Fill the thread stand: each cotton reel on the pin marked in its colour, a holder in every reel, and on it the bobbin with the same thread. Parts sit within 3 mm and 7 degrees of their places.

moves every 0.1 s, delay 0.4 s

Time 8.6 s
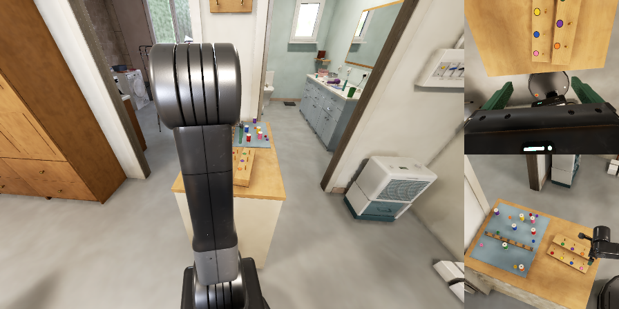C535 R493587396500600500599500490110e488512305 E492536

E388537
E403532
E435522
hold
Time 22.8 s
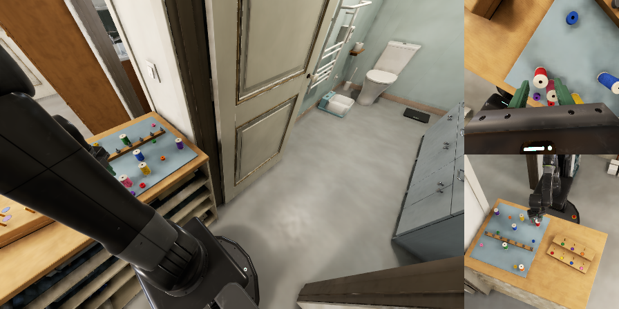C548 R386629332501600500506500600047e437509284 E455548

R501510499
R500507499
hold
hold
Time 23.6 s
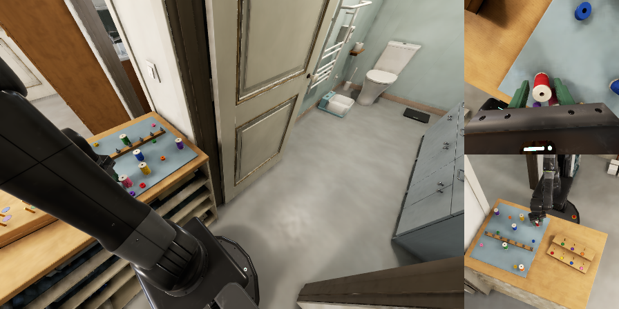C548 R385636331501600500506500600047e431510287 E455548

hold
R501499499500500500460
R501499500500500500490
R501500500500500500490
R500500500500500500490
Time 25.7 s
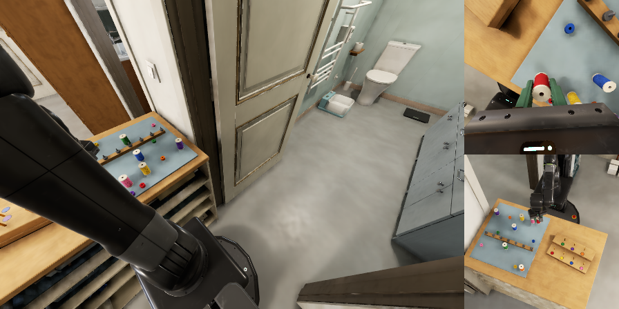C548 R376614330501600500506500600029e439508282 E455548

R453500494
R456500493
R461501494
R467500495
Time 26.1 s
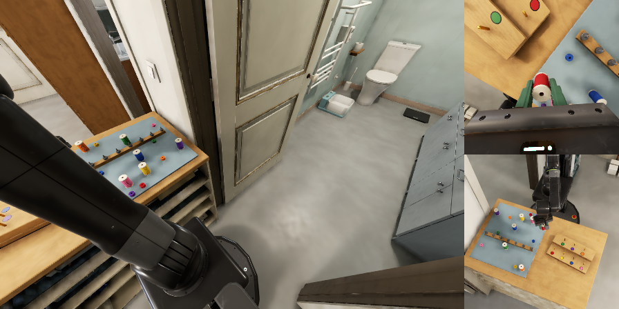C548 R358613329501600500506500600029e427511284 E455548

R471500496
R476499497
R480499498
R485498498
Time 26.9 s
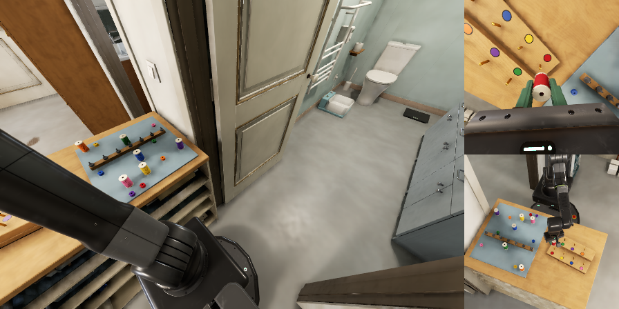C548 R331613325500600500506500600029e408520287 E455548

hold
R502504500
R502509500
R503513499
R503514498
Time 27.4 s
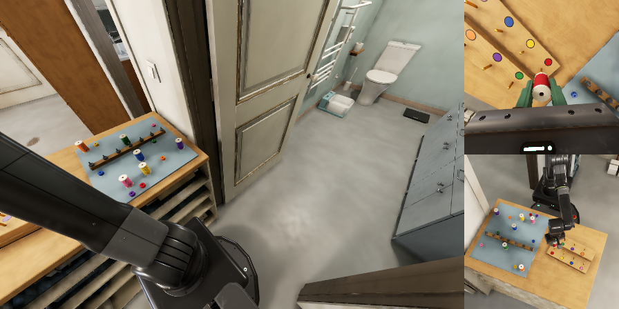C548 R330613325500600500506500600029e407520287 E455548

R503513498
R503511498
R503508499501500500500
R502506499
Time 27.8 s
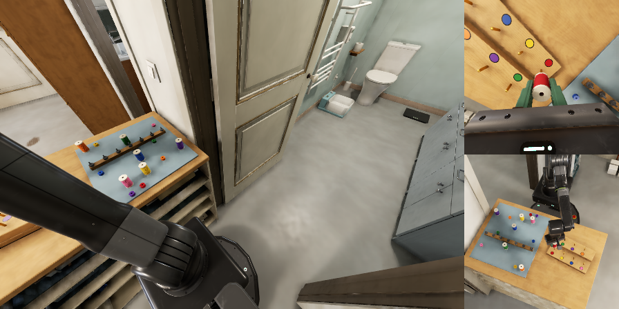C548 R330618325500600500506500600029e405521287 E455548

hold
R501500500
R502499500
hold
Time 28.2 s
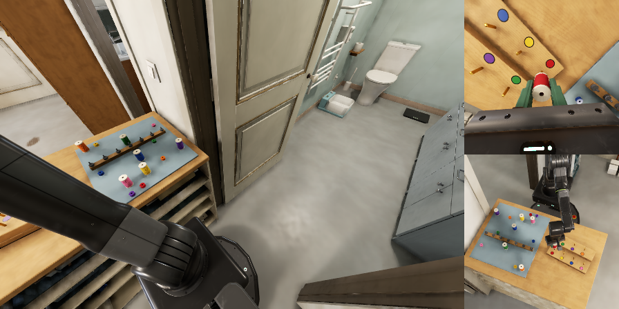C548 R331622325500600501506499600029e404522287 E455548

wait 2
R501499500
R501500501
R501501501
R501501500
R501501500
R501500500
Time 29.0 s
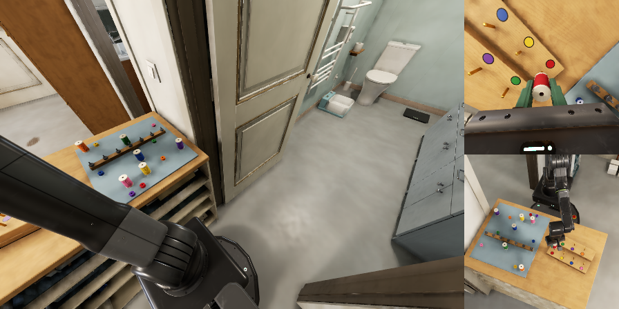C548 R331623325500600501506499600029e404522287 E455548

hold
hold
hold
R502501500
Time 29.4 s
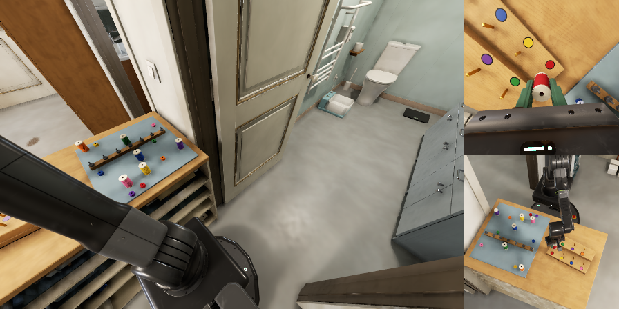C548 R331624325500600501506499600029e404522287 E455548

R502503500
R502505500
R501506499
R501505499
R501503499
R501502500
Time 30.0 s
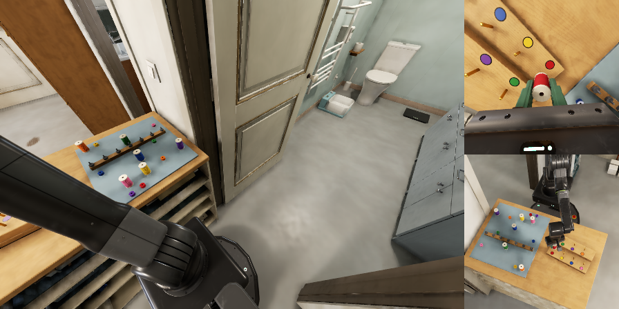C548 R331625325500600501506499600029e403522287 E455548

hold
hold
hold
R502500499
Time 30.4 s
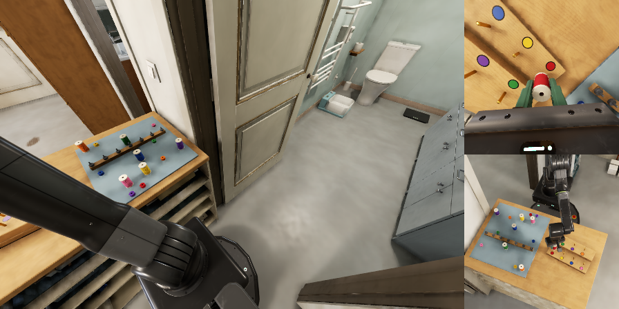C548 R331627325500600501506499600029e402523288 E455548

R502502500
R502504500
R502506500
R501508500
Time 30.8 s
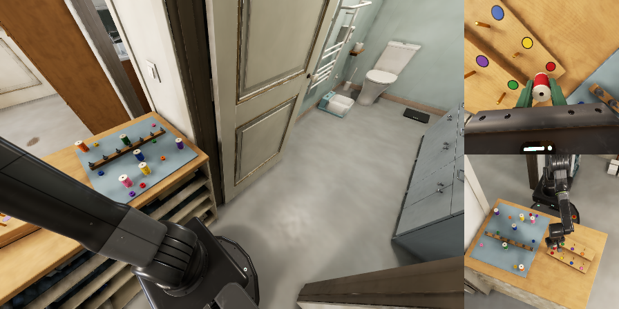C548 R331627325500600501506499600029e402523288 E455548

R502508500
R502506500
R502504500
hold
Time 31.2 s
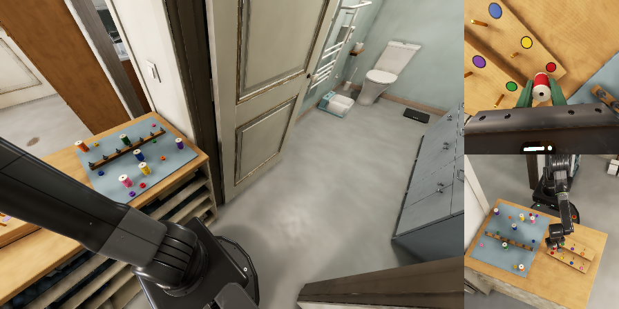C548 R331631325500600501506499600029e401524288 E455548

hold
hold
R502499500500500499520
hold
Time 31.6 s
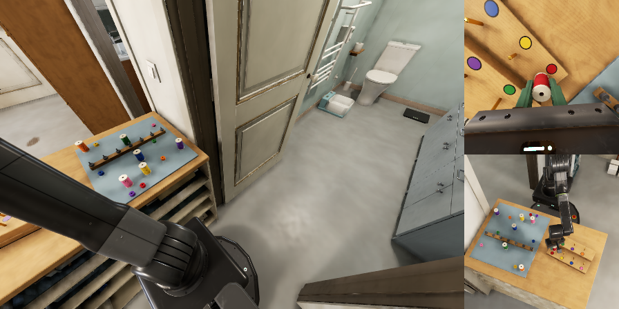C548 R331632325500600501506499600029e401524288 E455548

hold
hold
hold
hold
hold
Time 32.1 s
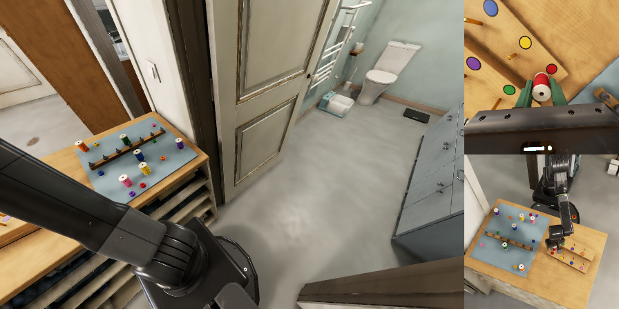C548 R331632325501600501506499600049e400525288 E455548

hold
R500493500500500501503
R500485500
R500475500
R501469501
R511468504500501500497
R524472508499503500500
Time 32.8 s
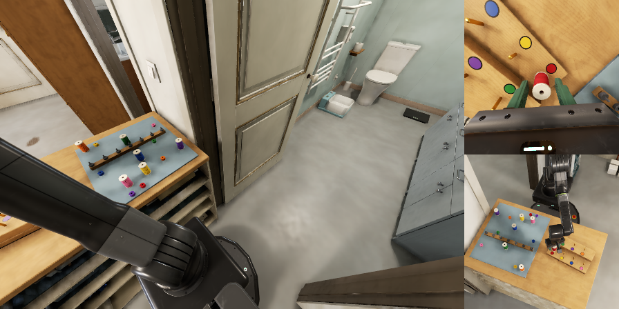C548 R331630325500600501506499600049e402524288 E455548

R536484512499508500500
R543498515500512500500
R547504517500515500504
R549503518500515500514
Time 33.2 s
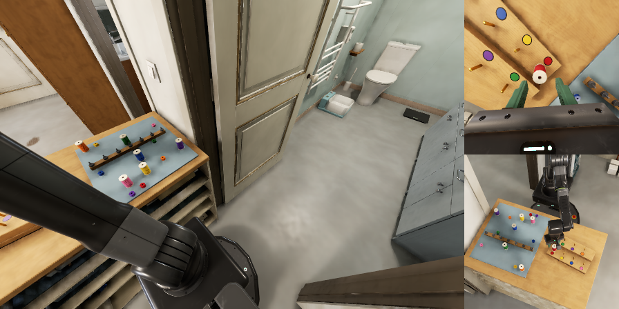C548 R335617327500600500508500600052e409519287 E455548

R549504517500515500500
R548505517500515499500
R547506517500515499500
R547505516500515500500
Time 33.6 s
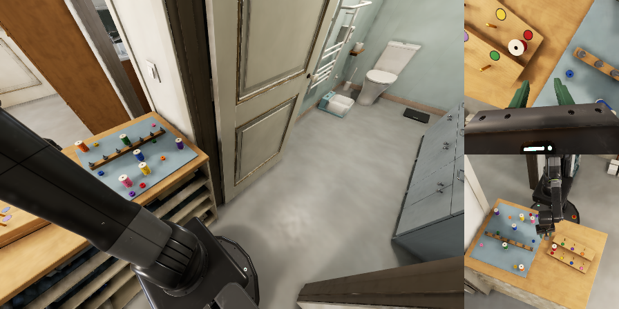C548 R357618335500600500530500595046e421514288 E455548

R546504516500515500486
R546503516500515500500
R543505515501514500500
R539506513501513499500
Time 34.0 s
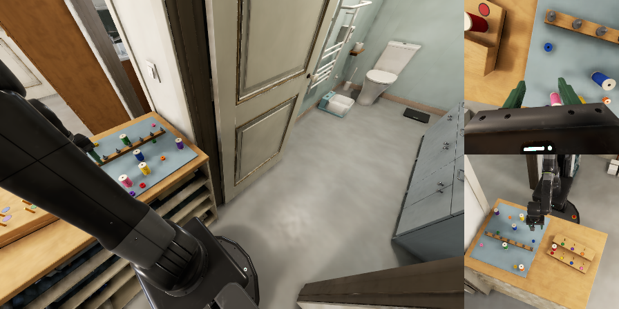C548 R375620341500600499549501587061e431511288 E455548

R534505512500512499500
R531504511500510500500
R526503508500507500500
R521502506500504499500
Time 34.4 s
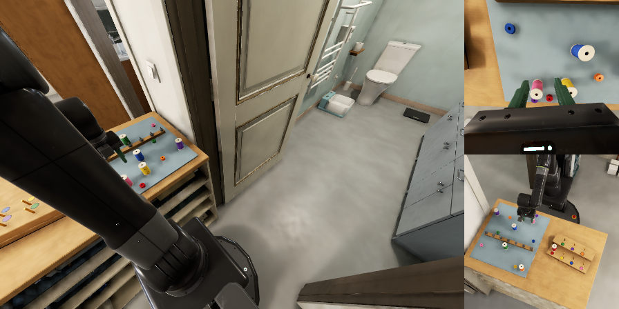C548 R393622347499600500566501575047e439509288 E455548

R516501505
R512501503
R507500501
hold
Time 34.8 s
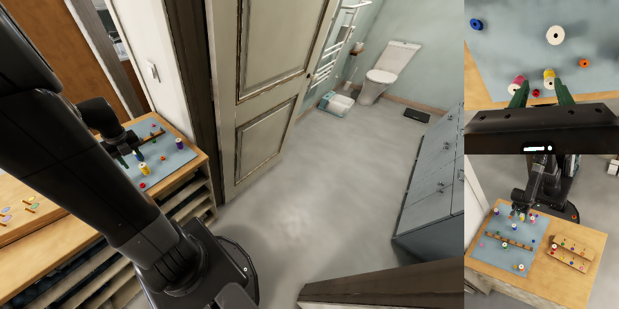C548 R404624351499600499574501567047e442508289 E455548

hold
hold
hold
hold
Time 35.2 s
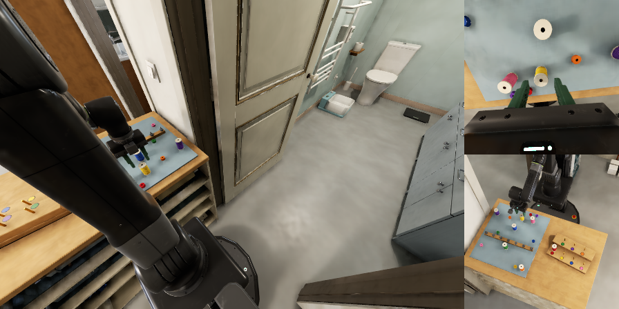C548 R408624352500600499574501567047e443508289 E455548

R500500499
hold
R500500500
R500500500
hold
R500501499
R500505499
R500511498
R500515498501500500500
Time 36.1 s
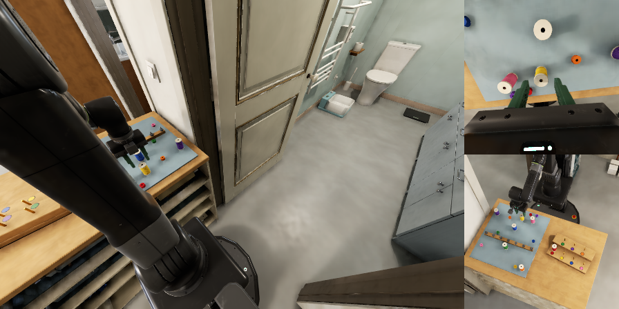C548 R408624352500600499574500567047e443508289 E455548

R500517498
R500517499
R499515500
R499512500
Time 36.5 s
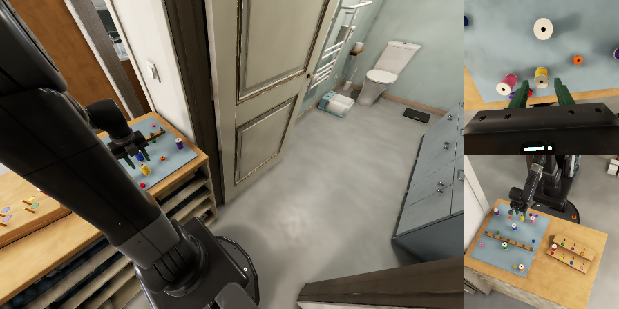C548 R407627352500600499574500567047e441509291 E455548

R499509499
R500504499
hold
hold
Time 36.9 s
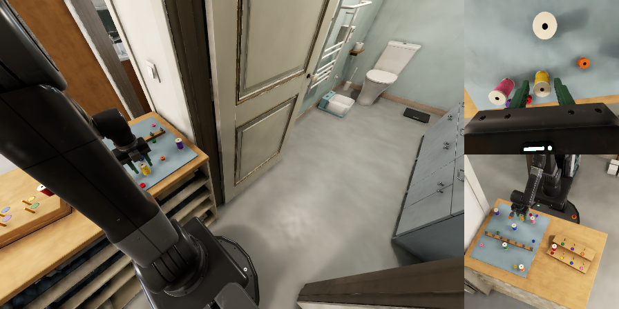C548 R407634352500600500574500567047e437510295 E455548

R500499500500501501460
R500500500500501501460
R500500499501500500460
R501500499500500500461
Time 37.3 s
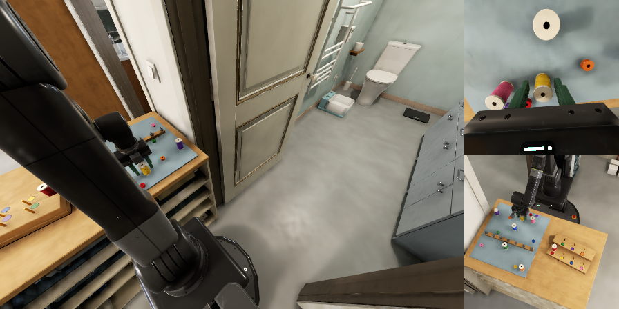C548 R407636352500600500574500567047e437511295 E455548

R501499499500500500500
hold
hold
hold
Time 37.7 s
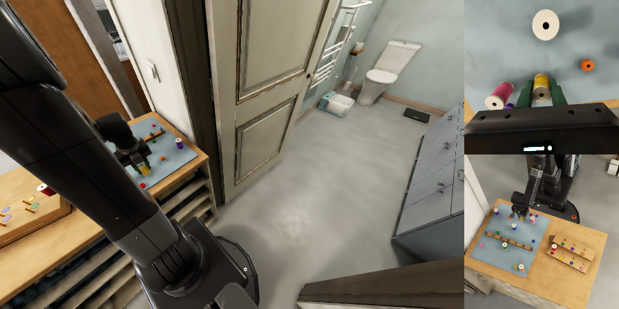C548 R407636352499600500575500566030e437511295 E455548

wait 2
R500492500
R499484500
R499475500
R499469499
R497462497
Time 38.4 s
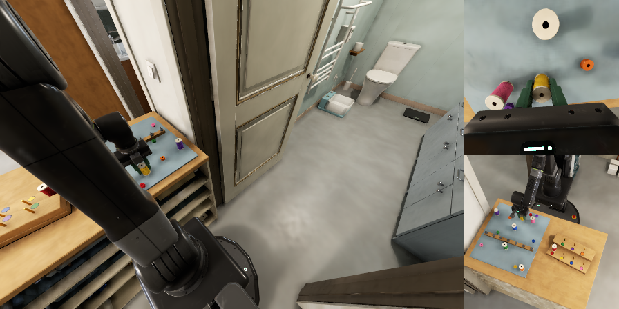C548 R407636351500600500575500567029e438510294 E455548

R492459495
R479466490
R466477485
R458489482
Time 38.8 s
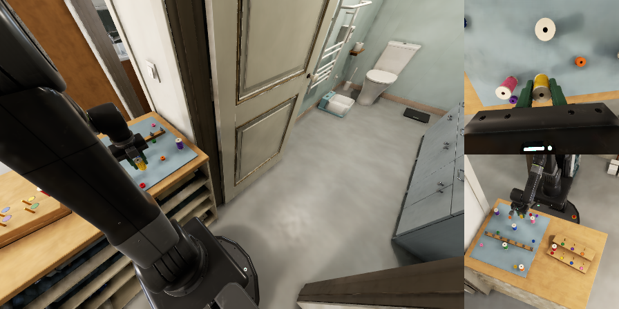C548 R406624352499600501575500566029e444508287 E455548

R457497482
R456501481
R456501480
R456501481
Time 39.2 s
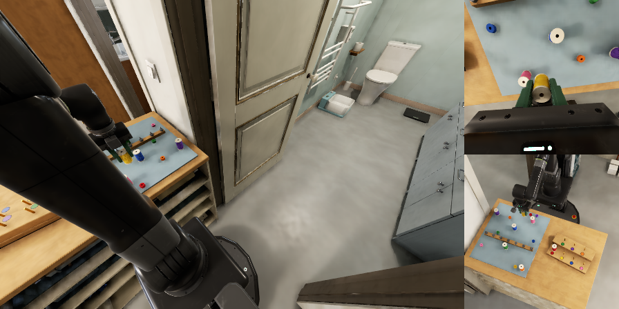C548 R395611347500600501575499566029e444507283 E455548

R456501482
R456500482
R457500481
R456500482
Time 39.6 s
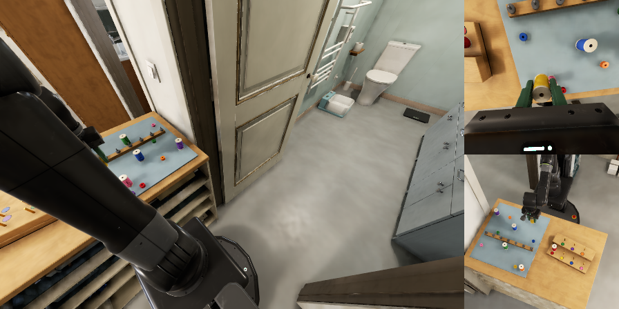C548 R376611339500600501575499566029e436509285 E455548

R455501482
R454501481
R455500480
R457499481
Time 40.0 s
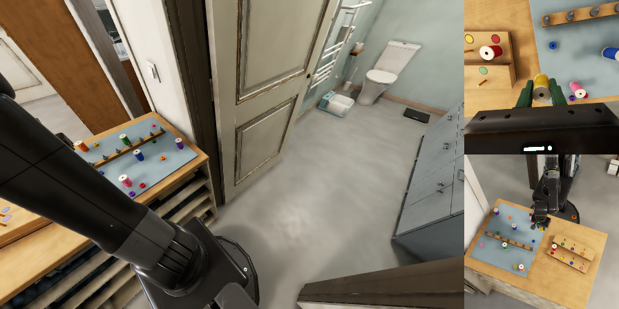C548 R357612331500600501575499566029e425512285 E455548

R459500481
R460501483
R464504485
R473510488
